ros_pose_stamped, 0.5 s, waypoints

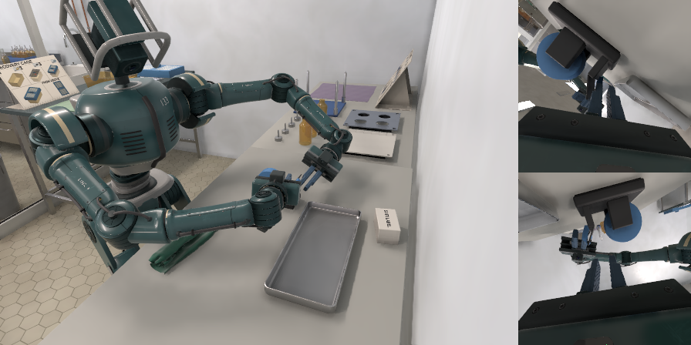R 478 143 1001, -42 89 -19, -91 -42 5, 18. L 490 229 942, -5 -95 -32, 89 11 -45, 9. Base. Camera 933 -485 1440, -57 67 -48, 77 63 -5
right_pose: {position: {x: 0.4780, y: 0.1432, z: 1.0007}, orientation: {x: -0.640, y: 0.431, z: 0.546, w: 0.327}}
right_gripper: {position: 0.0178}
left_pose: {position: {x: 0.4900, y: 0.2289, z: 0.9422}, orientation: {x: 0.433, y: 0.689, z: -0.507, w: 0.285}}
left_gripper: {position: 0.0094}
base: {forward: 0.0000, left: 0.0000, turn_left: 0.000}

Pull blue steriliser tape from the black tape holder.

left_pose: {position: {x: 0.4877, y: 0.2277, z: 0.9434}, orientation: {x: 0.433, y: 0.689, z: -0.507, w: 0.285}}
left_gripper: {position: 0.0082}
